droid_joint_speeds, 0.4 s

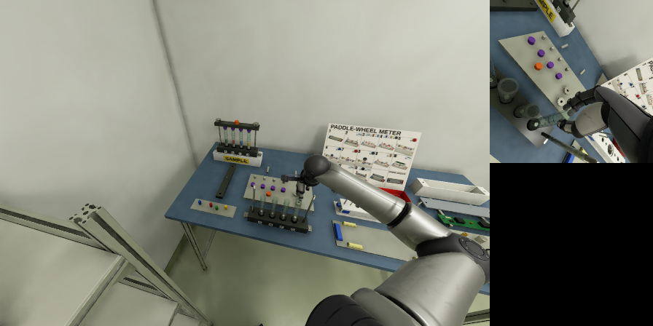R joints 145 96 39 114 -114 -85 57, 408 -394 1008, -22 11 -97, 77 -60 -24, 15, tips 12 24 104, 20 52 105, 5 52 105, -8 36 47. Torso joints 825. Base. Head -24 40. Camera 128 -38 1508, 70 -31 -64, -41 -91 0

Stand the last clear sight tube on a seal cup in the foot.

[-0.04, 0.21, 0.06, 0.27, -0.29, -0.06, 0.09, 1.00, 0.000, 0.000, 0.000, 0.000, 0.000, 0.000, 0.000, 0.000, 0.000, 0.000, 0.000, 0.000, 0.000, 0.000, 0.000, 0.000, 0.00, 0.00]
